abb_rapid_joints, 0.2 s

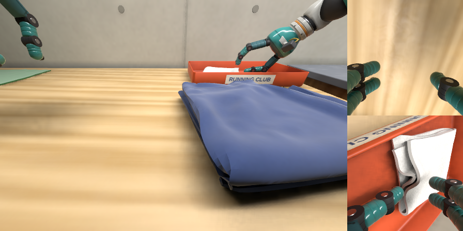R joints 90 66 -73 59 -48 54 103, 689 -267 49, 32 60 -73, 16 73 67, 31, tips 0 -10 145, 12 37 147, -12 37 147. L joints 94 86 -58 123 105 -89 -113, 406 244 133, -5 -8 -100, 99 10 -6, 62, tips 0 40 146, 12 -39 147, -12 -39 147. Torso joints 406. Base. Head 0 32. Camera 188 0 155, 85 0 -53, 0 -100 0
T_ROB_R: MoveAbsJ [90.3,65.8,-72.7,59.3,-48.2,53.9,103.3], vmax, fine, tool0;
T_ROB_R: g_MoveTo 30.6;
T_ROB_R: Set_thumb [0.0,-10.4,145.1];
T_ROB_R: Set_index [11.5,37.4,146.7];
T_ROB_R: Set_middle [-11.5,37.4,146.7];
T_ROB_L: MoveAbsJ [94.3,86.3,-58.3,123.5,105.3,-89.4,-113.0], vmax, fine, tool0;
T_ROB_L: g_MoveTo 61.7;
T_ROB_L: Set_thumb [0.0,40.0,145.5];
T_ROB_L: Set_index [11.5,-38.6,146.6];
T_ROB_L: Set_middle [-11.5,-39.0,146.6];
Set_torso [405.7];
Set_base [0.0,0.0,0.0];
Set_head [0.1,32.0];

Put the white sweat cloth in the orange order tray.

T_ROB_R: MoveAbsJ [94.3,65.3,-76.3,59.6,-52.9,55.4,107.6], vmax, fine, tool0;
T_ROB_R: Set_thumb [0.0,-9.9,145.1];
T_ROB_R: Set_index [11.5,37.1,146.7];
T_ROB_R: Set_middle [-11.5,37.7,146.7];
T_ROB_L: g_MoveTo 61.9;
T_ROB_L: Set_thumb [0.0,39.7,145.5];
T_ROB_L: Set_index [11.5,-39.0,146.6];
T_ROB_L: Set_middle [-11.5,-39.5,146.3];
